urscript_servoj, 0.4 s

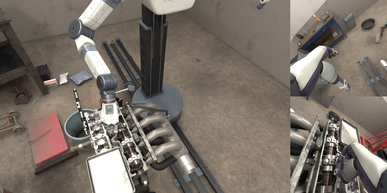R joints -17 48 -1 97 24 -44 38, 432 -480 743, 0 1 -100, 94 -35 0, 0, tips 17 36 106, 19 56 108, 7 45 63, -11 43 57, -22 42 52. L joints 88 3 -49 77 40 -110 50, 624 -13 1259, 0 0 -100, -100 0 0, 96, tips 15 12 123, 21 -106 124, 4 -106 125, -13 -107 122, -28 -104 102. Torso joints 751. Base. Camera 921 -562 1474, -61 29 -74, 44 90 -1
servoj([-0.3001, 0.8337, -0.0226, 1.6859, 0.4204, -0.7761, 0.6683]) # right
rq_move(255) # right
set_thumb([0.017, 0.036, 0.106]) # right
set_index([0.019, 0.056, 0.108]) # right
set_middle([0.007, 0.045, 0.063]) # right
set_ring([-0.011, 0.043, 0.057]) # right
set_little([-0.022, 0.042, 0.052]) # right
servoj([1.5395, 0.0528, -0.8508, 1.3430, 0.7022, -1.9130, 0.8695]) # left
rq_move(0) # left
set_thumb([0.015, 0.012, 0.123]) # left
set_index([0.021, -0.106, 0.124]) # left
set_middle([0.004, -0.106, 0.125]) # left
set_ring([-0.013, -0.107, 0.122]) # left
set_little([-0.028, -0.104, 0.102]) # left
set_torso([0.751])
set_base([0.000, 0.000, 0.0000])

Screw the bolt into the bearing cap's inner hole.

servoj([-0.0884, 0.4215, 0.0863, 1.6745, -0.1832, -1.3915, 1.2514]) # right
set_thumb([0.018, 0.042, 0.103]) # right
set_index([0.020, 0.048, 0.104]) # right
set_little([-0.022, 0.042, 0.051]) # right
servoj([1.5421, 0.0502, -0.8517, 1.3375, 0.7015, -1.9118, 0.8681]) # left
set_base([0.000, 0.000, -0.0002])
